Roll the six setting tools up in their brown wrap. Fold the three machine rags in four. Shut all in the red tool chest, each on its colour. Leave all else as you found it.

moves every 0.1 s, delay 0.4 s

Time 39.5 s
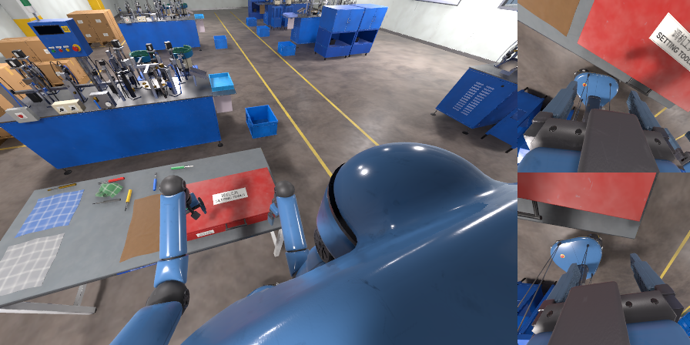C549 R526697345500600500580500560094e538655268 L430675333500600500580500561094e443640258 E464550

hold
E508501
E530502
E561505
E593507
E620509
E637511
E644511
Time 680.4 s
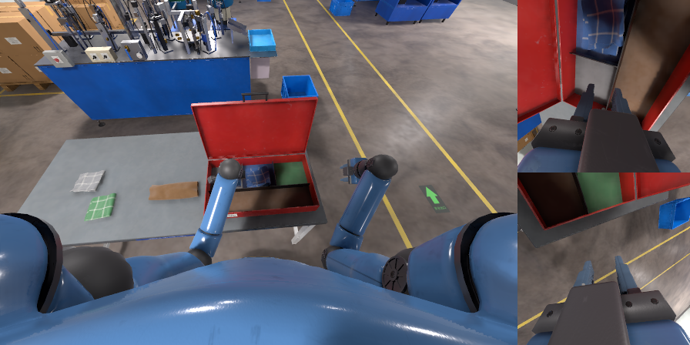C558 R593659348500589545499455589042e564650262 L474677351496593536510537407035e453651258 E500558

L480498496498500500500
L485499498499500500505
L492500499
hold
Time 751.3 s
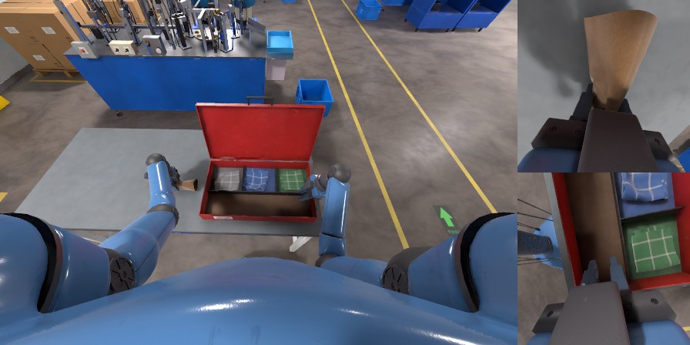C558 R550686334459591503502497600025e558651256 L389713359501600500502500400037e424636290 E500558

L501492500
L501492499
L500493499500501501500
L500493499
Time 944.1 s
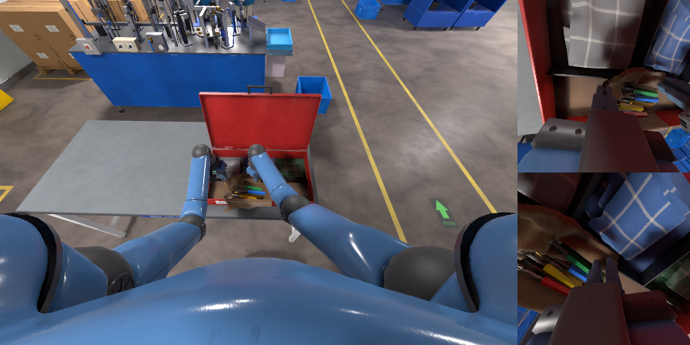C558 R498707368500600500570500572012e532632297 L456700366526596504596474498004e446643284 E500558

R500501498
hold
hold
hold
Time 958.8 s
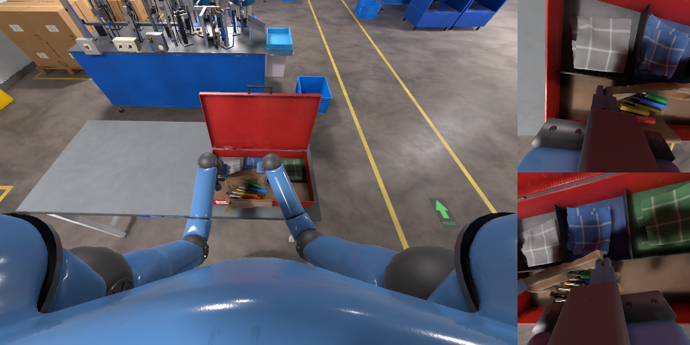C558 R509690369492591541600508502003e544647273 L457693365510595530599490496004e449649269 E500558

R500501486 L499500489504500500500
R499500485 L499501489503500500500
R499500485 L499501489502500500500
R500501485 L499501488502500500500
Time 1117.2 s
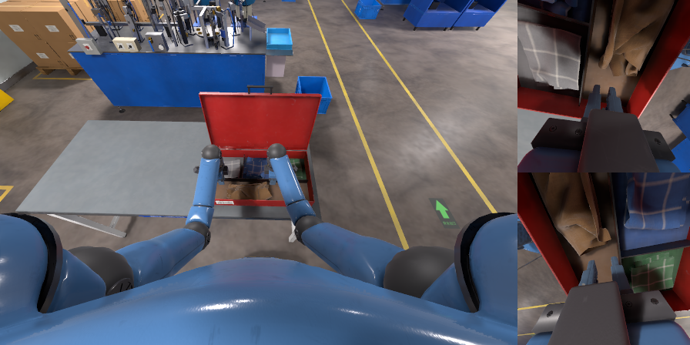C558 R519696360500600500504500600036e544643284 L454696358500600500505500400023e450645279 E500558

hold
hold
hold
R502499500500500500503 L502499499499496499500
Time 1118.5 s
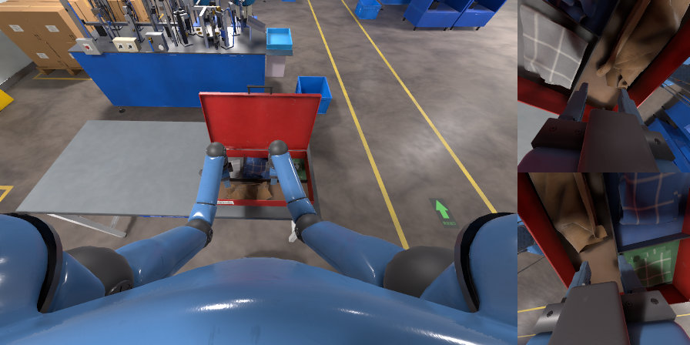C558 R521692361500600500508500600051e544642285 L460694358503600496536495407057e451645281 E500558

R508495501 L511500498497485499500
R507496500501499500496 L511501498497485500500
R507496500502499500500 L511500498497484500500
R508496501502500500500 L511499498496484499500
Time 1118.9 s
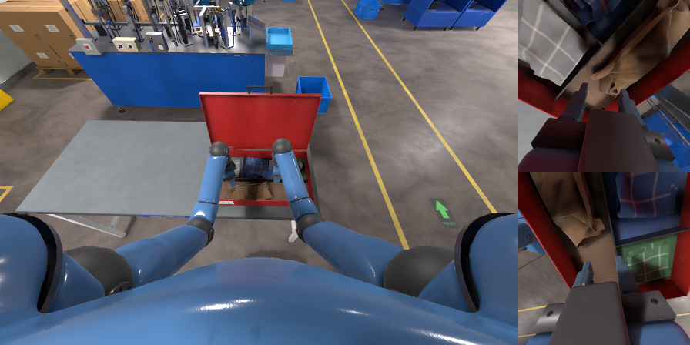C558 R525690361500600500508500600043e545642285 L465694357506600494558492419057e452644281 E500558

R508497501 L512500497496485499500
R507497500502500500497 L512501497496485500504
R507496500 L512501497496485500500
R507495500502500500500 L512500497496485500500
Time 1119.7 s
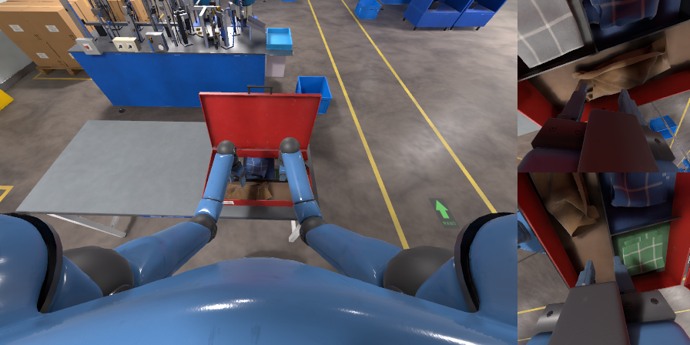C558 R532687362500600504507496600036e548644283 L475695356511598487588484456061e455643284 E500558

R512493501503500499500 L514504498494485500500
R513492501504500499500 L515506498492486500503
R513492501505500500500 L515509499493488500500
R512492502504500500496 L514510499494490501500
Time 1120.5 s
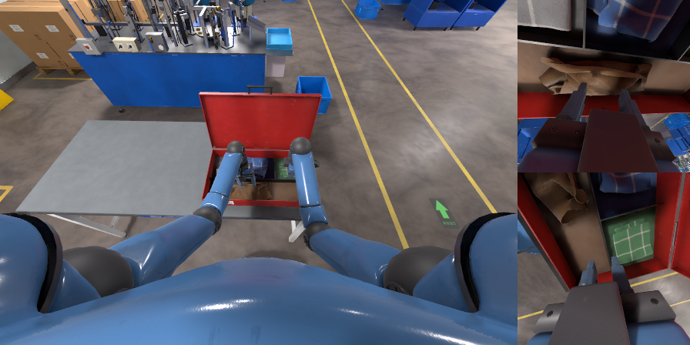C558 R541681363500599515507485599025e551645279 L488699354518595476598482501061e459639290 E500558

R500499500
hold
hold
hold
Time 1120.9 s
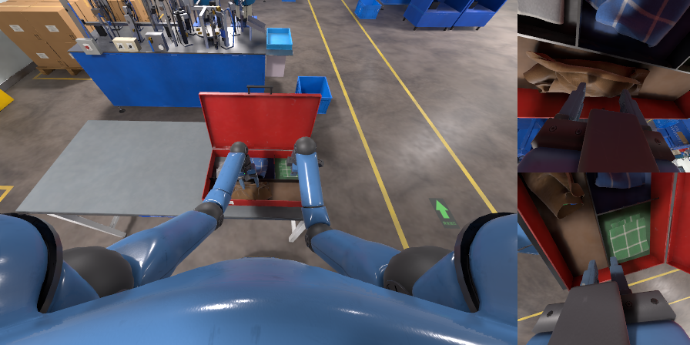C558 R544679364500599517507483598025e552646278 L491702354519594473598483510060e460637293 E500558

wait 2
R500500500501500500500 L500501500
L499504500
L499505500
R500499500 L500505499
L500506499
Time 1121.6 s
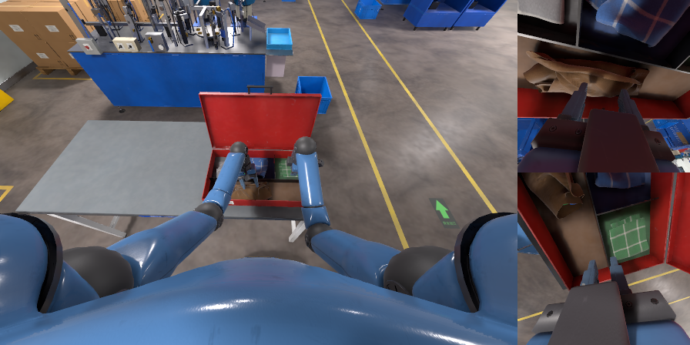C558 R544679364500599517507483598025e552646278 L491701354520594473598482510059e460637292 E500558

L500506500
L500505501
L500505500
L500506500
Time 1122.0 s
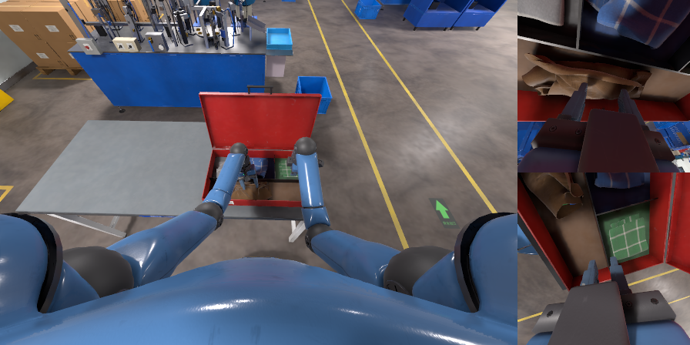C558 R544679364500598518507482598025e552646278 L490704354520594473598482510059e460637293 E500558

L500506501
L500505502501500500500
L500505502502500500500
L500500500500500500500
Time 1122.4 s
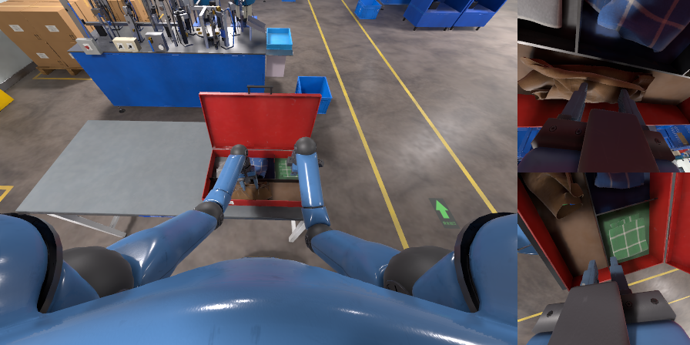C558 R544679364500598518507482598025e552646278 L490706354519594473598483510059e460637293 E500558

hold
hold
hold
hold
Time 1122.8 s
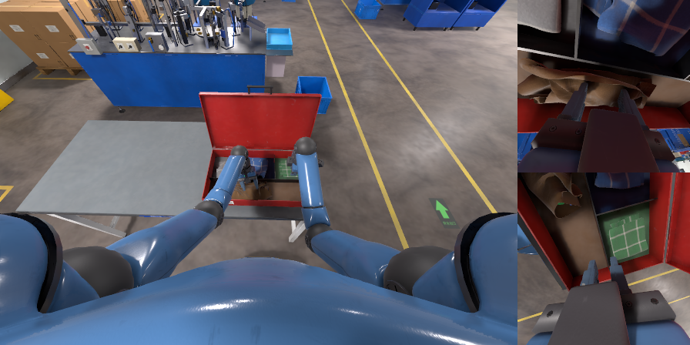C558 R544679364500598518507482598025e552646278 L490708356519595475598483509059e460636294 E500558

hold
hold
hold
hold
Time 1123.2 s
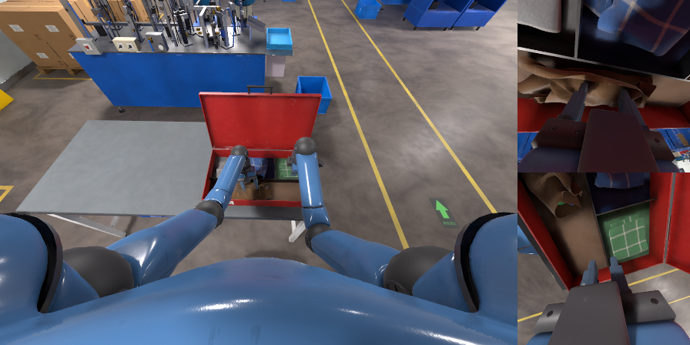C558 R544679364500598518507483598025e552646278 L490708355519595474598483510059e460636294 E500558

hold
hold
hold
hold
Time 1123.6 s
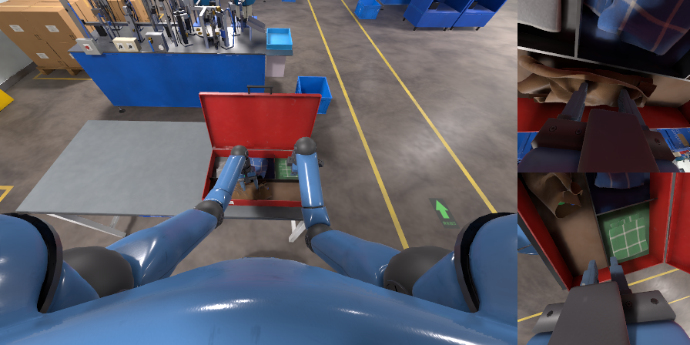C558 R544679364500598518507482598025e552646278 L490708355519595474598483510059e460636294 E500558

hold
hold
L500499501
L501498502502500500500
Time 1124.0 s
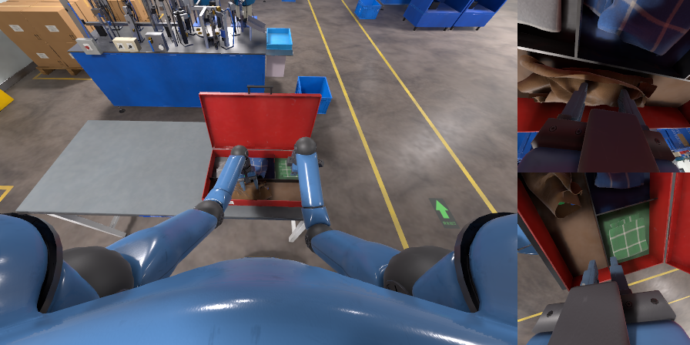C558 R544679364500598518507482598025e552646278 L490708355519595474598483510059e460636294 E500558

L501498504503500501500
L501499506504500501500
L500500508504501501500
L500502507504501501500
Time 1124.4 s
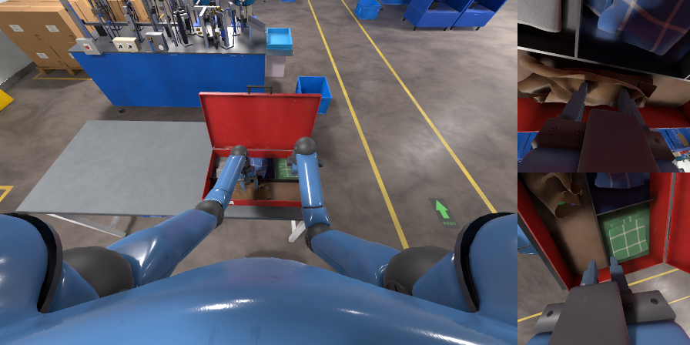C558 R544679364500598518507482598025e552646278 L490708355519595474598483510059e460636294 E500558

L500502506504500501500
L500501506505500502500
L500502506505500502500
L500503505506500503500
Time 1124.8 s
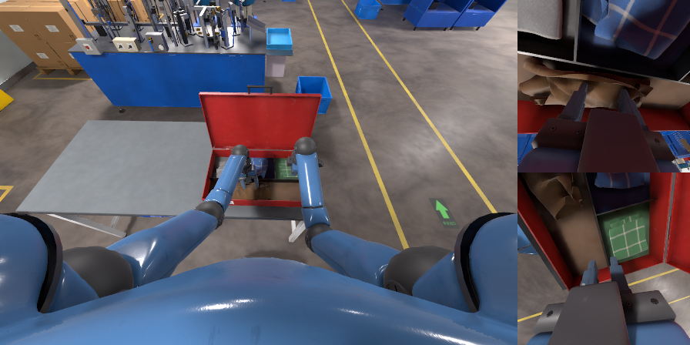C558 R544679364500598518507482598025e552646278 L491707358518596479598484508059e461637294 E500558

L499504505506501503500
L500504505506501503500
L500504505506500504500
L501504504506500504500
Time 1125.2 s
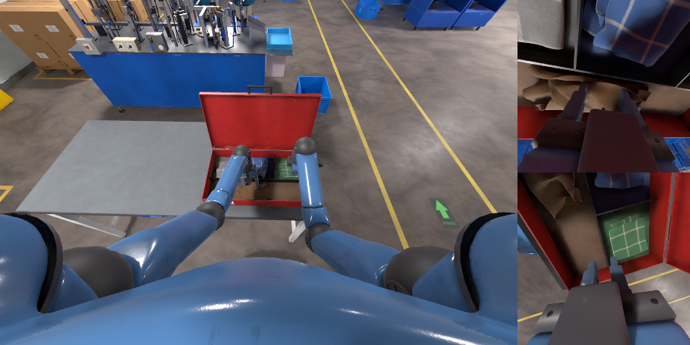C558 R544679364500598518507482598025e552646278 L491708361515598485599486507059e461637293 E500558

L501504503505500504500
L500504503505500504500
L500504503504500503500
L500504502503500502500
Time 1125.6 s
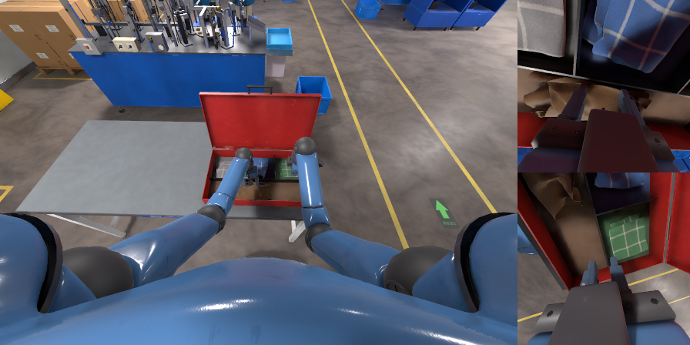C558 R544679364500598518507482598025e552646278 L490710363509599494599491505059e462638290 E500558

L500503501502500501500
L499501500501500501500
hold
hold
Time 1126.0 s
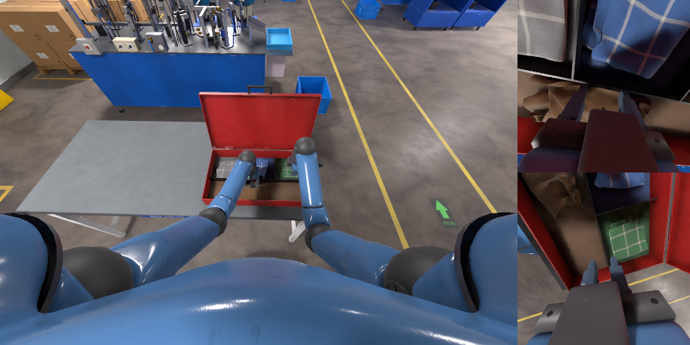C558 R544679364500598518507482598025e552646278 L491712364504600501600496505059e463639289 E500558

hold
L500500500
hold
L500501500
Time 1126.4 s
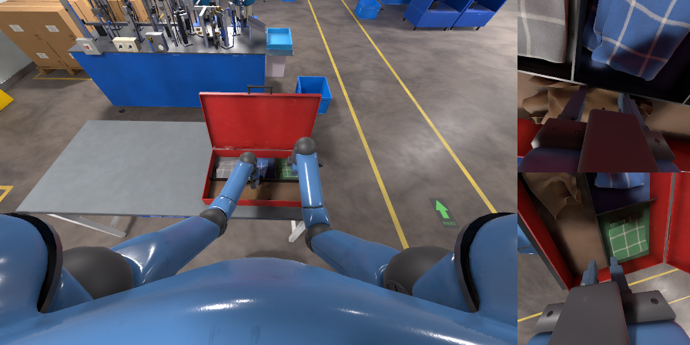C558 R544679364500598518507482598025e552646278 L490713365502600503600497505059e463639288 E500558

L500502499
L500503499500500501500
L500504499
L500503499500500501500
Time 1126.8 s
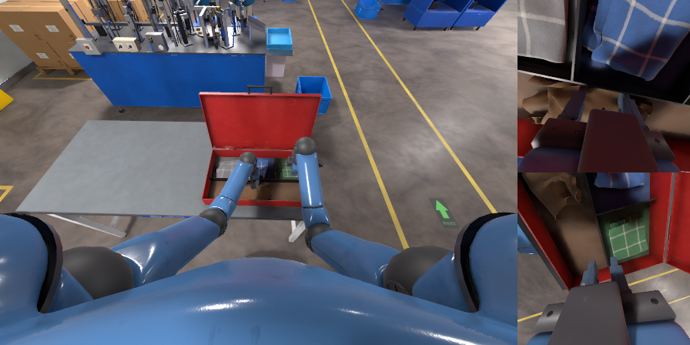C558 R544679364500598518507482598025e552646278 L491713365502600503600497505059e463639288 E500558

L500503498
L500503499500500501500
L500503499
hold
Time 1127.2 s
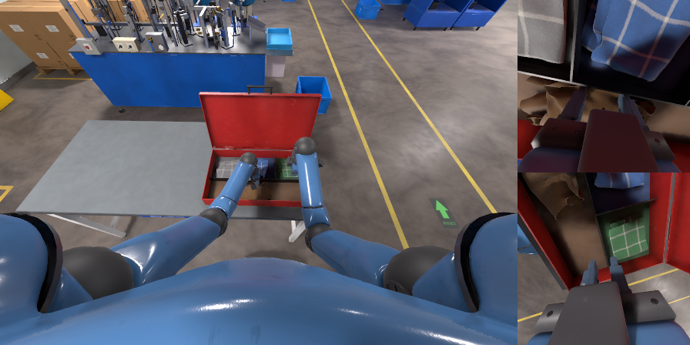C558 R544679364500598518507482598025e552646278 L491714365502600503600498505059e464639288 E500558

hold
hold
L499494500
L498485501
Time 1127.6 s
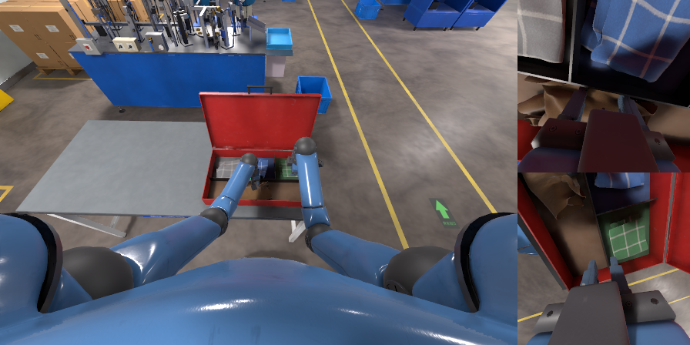C558 R544679364500598518507482598025e552646278 L491715364501600503600499505059e464639289 E500558

L499475502
L499469501501501501500
L496473500501506501500
L493481499500511500500
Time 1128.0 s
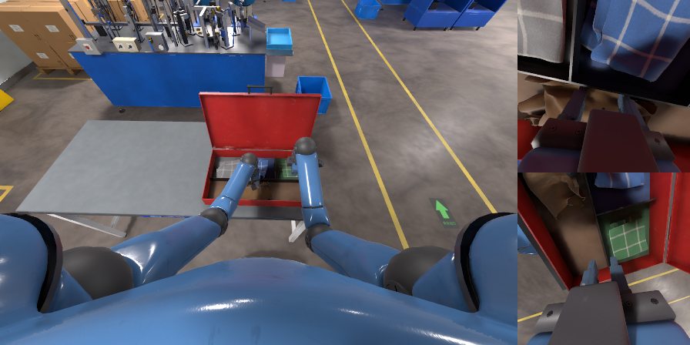C558 R544679364500598518507482598025e552646278 L491714364501600503600499505059e464639288 E500558

L488486497499514500500
L483487496499516501500
L481488495500516501500
L479490494500516501500
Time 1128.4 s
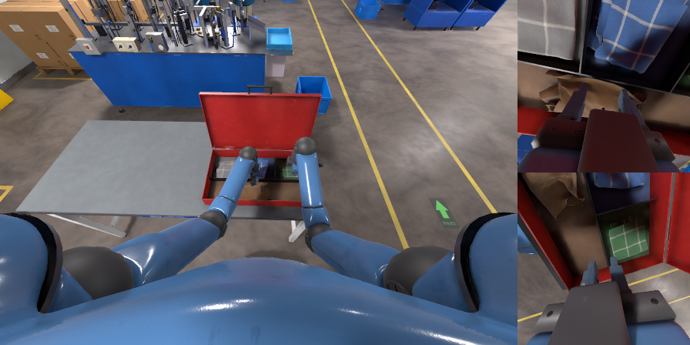C558 R544679364500598518507482598025e552646278 L490702365500600504600500501059e463640287 E500558

L479492494500516501500
L480493495500516500500
L482495496500516500500
L482495497500515500500
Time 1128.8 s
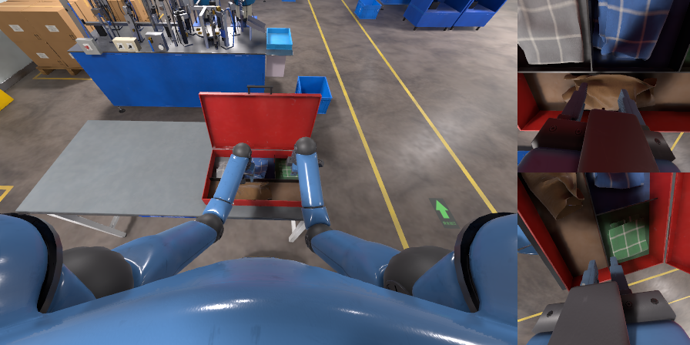C558 R544679364500598518507483598025e552646278 L483696363500600504597501477059e460642284 E500558

L483496497500515500500
L483496496501516499500
L482495496501516499500
L482495496501516500500
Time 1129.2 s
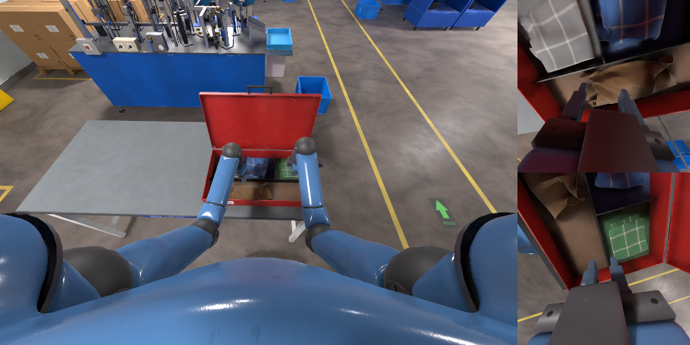C558 R544679364500598518507482598025e552646278 L474693361501600504589501454059e456644281 E500558

L482495496500516500500
L483496496500516499500
L483497497501516499500
L483498497501515500500
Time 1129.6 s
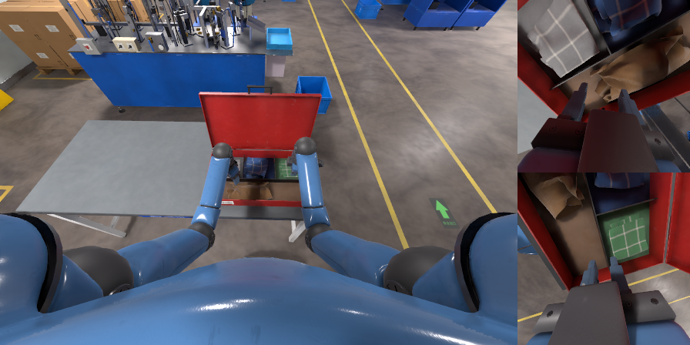C558 R544679364500598518507482598025e552646278 L466691359503600505575501434059e453646278 E500558

L484498496500514500500
L485498496500513499500
L488499498500510499500
L492499499500507500500
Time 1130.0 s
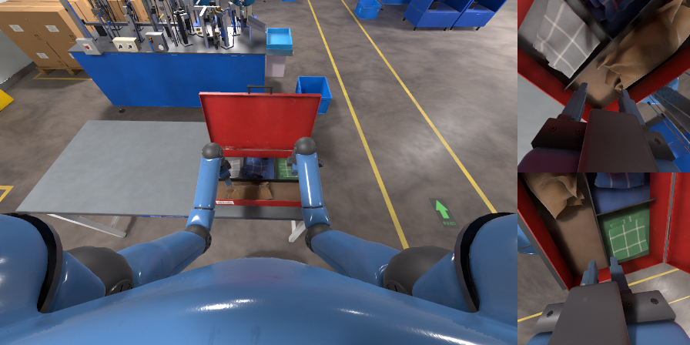C558 R544679364500598518507482598025e552646278 L459689358506600505556501417059e450646276 E500558

hold
hold
L500500499
hold
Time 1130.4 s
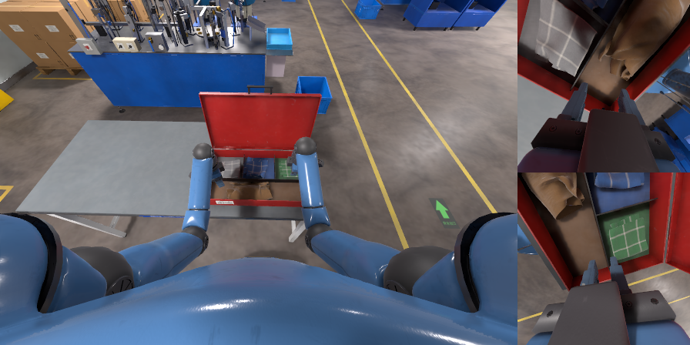C558 R544679364500598518507482598025e552646278 L452689356508600504538500408059e448647275 E500558

hold
hold
R496489503503500500500 L494495498502497500500
R492477507506499500505 L488490496503493500500
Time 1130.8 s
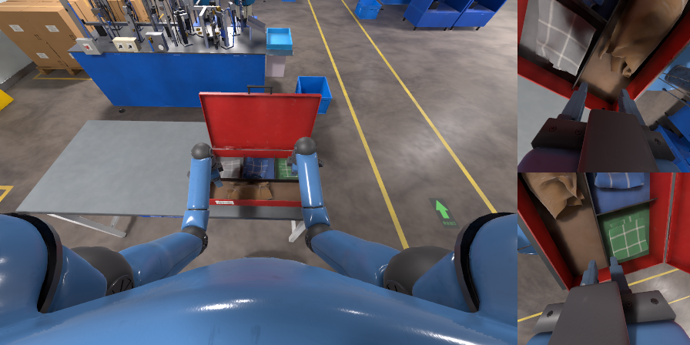C558 R544679364500598518507482598025e552646278 L451688356507600503536501407059e448647275 E500558

R489468510507499500500 L482486492503489499500
R487464513509499500500 L479484489504486499500
R485462515510498499500 L479484488505486500500
R485461516510498499500 L480486488505486500500
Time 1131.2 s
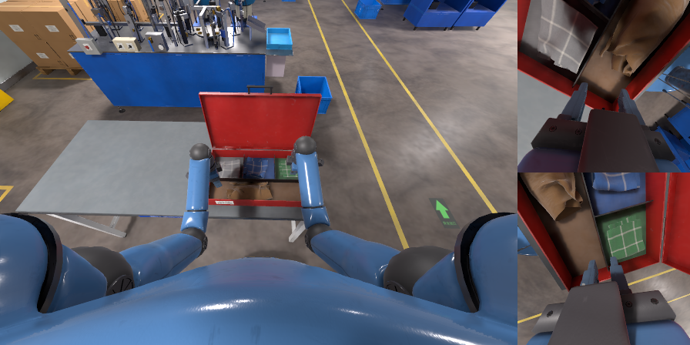C558 R543676365500598521507479598025e552646278 L449687355507600506539502408059e447647274 E500558

R485462516509499500500 L481488489504486499500
R484463517509500500500 L482489488504487499500
R482462518509500500500 L483490486504488499500
R481461518508499500503 L484492484504489499500
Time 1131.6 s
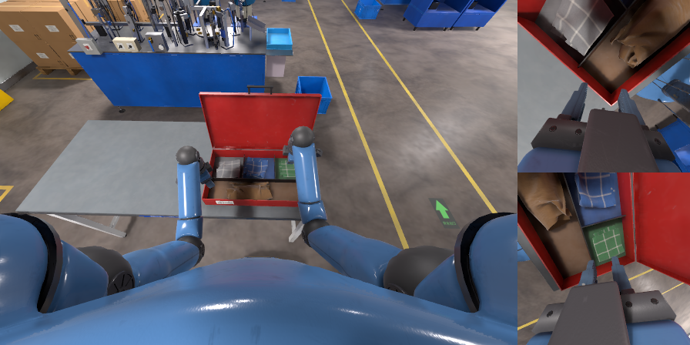C558 R537660371500594534504466594030e550644282 L440680351506599514557508418059e446649268 E500558

R481460518508499500500 L485493482504490498500
R482460519508500500500 L485493482504490498500
R483460521508500500500 L486494482504489499500
R483462522508499500495 L486494482503489499500
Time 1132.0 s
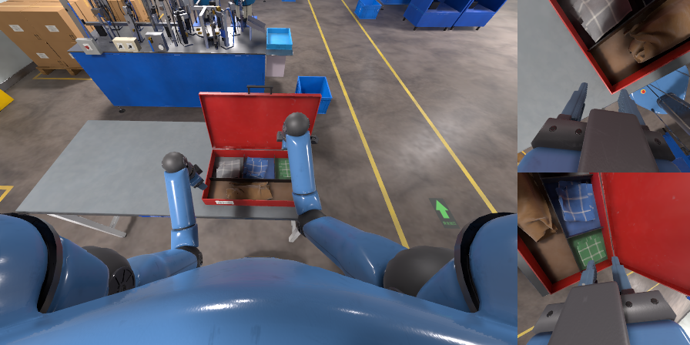C558 R529643379500588547504453588030e545640289 L432675345504598521572512432059e445650261 E500558

R483466523508499500500 L486494482503489499500
R482470524508500499500 L486495482504489498500
R482475524508500499505 L485496482504489498500
R484480524508500500500 L485496482504488497500
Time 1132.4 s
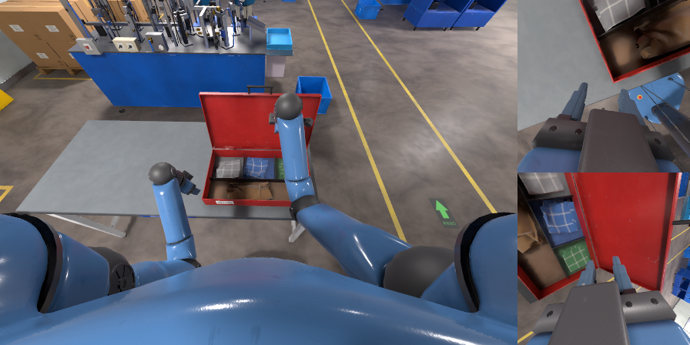C558 R521625388499582557503443582033e539633299 L426673337503596528583514446059e446652252 E500558

R485484526507500500500 L485496481503487496500
R487486528506500499500 L484496480503486495500
R488488530506500499500 L484497481503485494500
R489490531506500499500 L485498481503485494500
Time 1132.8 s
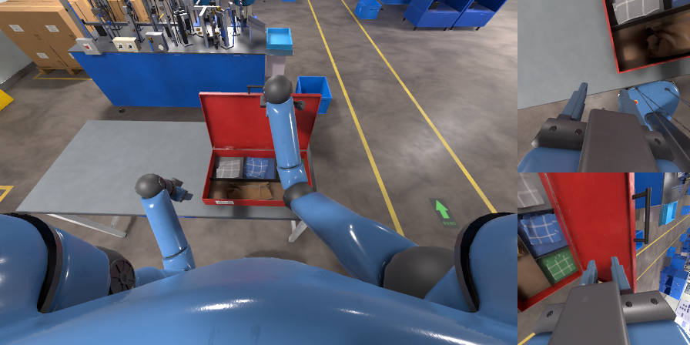C558 R513613399500575566502434575028e534625306 L419670328501594534591513461059e448652244 E500558

R489493529506500499500 L485498482502487495500
R491495526505499500500 L487498485502489496500
R493496521504499500500 L490498488502491496500
R496498515503500500500 L493499491501493497500
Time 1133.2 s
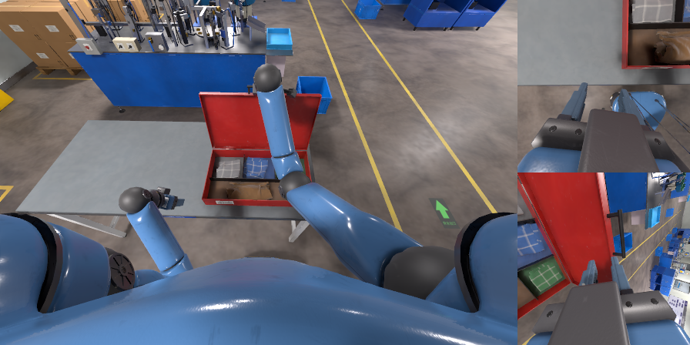C558 R507607412501569573502427569028e530618311 L412669320500592539598507483059e452652239 E500558

R498499508
R500500502501500500500 L499499499
hold
hold
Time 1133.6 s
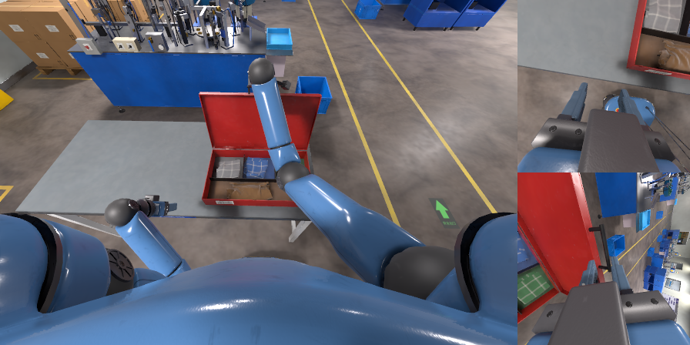C558 R503604422501564577501423564028e528612315 L407668313500591542600500499059e455651236 E500558

hold
R500500501
R500502502
R500503504
R500504504500500500503
